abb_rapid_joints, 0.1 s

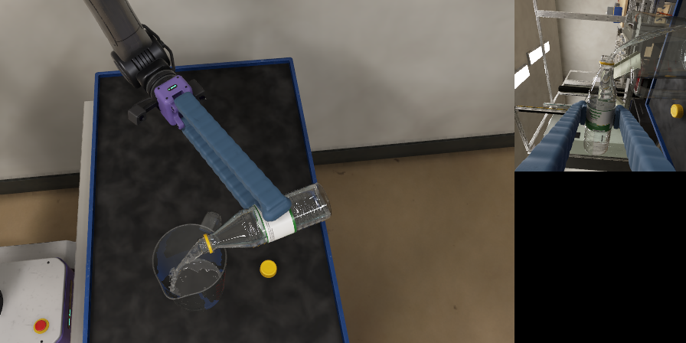R joints -14 70 99 -106 87 81, 900 -191 1142, 50 -86 1, 4 1 -100, 59. Torso joints 380. Camera 820 -535 1897, 8 49 -87, 99 -12 2
MoveAbsJ [-13.9,69.8,98.5,-106.2,87.3,81.4], vmax, fine, tool0;
g_MoveTo 58.6;
Set_torso [380.0];

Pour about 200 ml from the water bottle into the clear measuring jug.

MoveAbsJ [-13.9,69.6,98.6,-106.1,87.3,81.9], vmax, fine, tool0;
g_MoveTo 49.4;
